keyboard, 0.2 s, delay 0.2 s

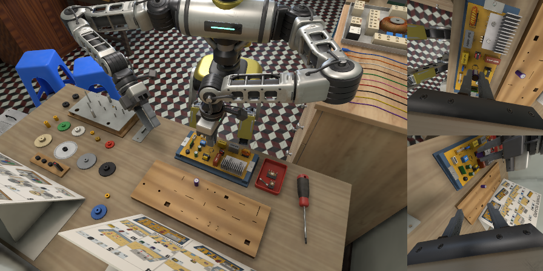R -170 550 498, 49 65 -58, 50 -75 -42, 55. L 12 609 481, 0 100 0, -44 0 -90, 15. Base. Camera 673, -2 77 64, 100 2 0

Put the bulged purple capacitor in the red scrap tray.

L> d18 r4 s7 q8 x7
